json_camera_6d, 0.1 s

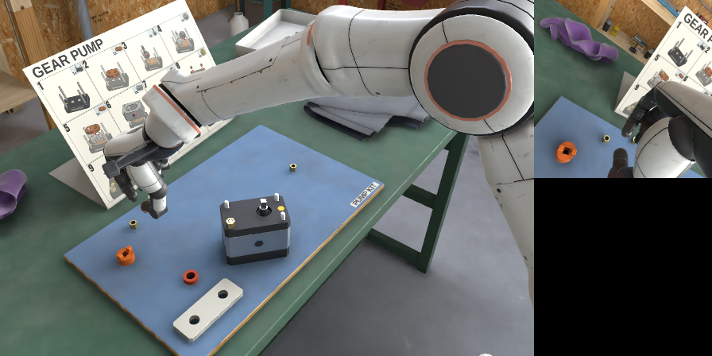R -223 49 924, 1 77 64, -71 -45 55, 9, tips 24 45 155, 25 89 157, 9 62 105, -14 57 93, -31 55 84. Base. Camera 708, 0 -77 -64
{"arm": {"position": [-0.223, 0.049, 0.924], "rotation": [-0.708, 0.459, -0.536, -0.706, -0.450, 0.548], "gripper": 0.009, "thumb": [0.024, 0.045, 0.155], "index": [0.025, 0.089, 0.157], "middle": [0.009, 0.062, 0.105], "ring": [-0.014, 0.057, 0.093], "little": [-0.031, 0.055, 0.084]}, "base": [0.000, 0.000, 0.000]}

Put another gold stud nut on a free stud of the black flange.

{"arm": {"position": [-0.229, 0.048, 0.928], "rotation": [-0.596, 0.517, -0.614, -0.803, -0.381, 0.458], "gripper": 0.010, "thumb": [0.024, 0.045, 0.155], "index": [0.025, 0.089, 0.157], "middle": [0.009, 0.062, 0.105], "ring": [-0.014, 0.058, 0.093], "little": [-0.030, 0.055, 0.084]}, "base": [0.000, 0.000, 0.000]}
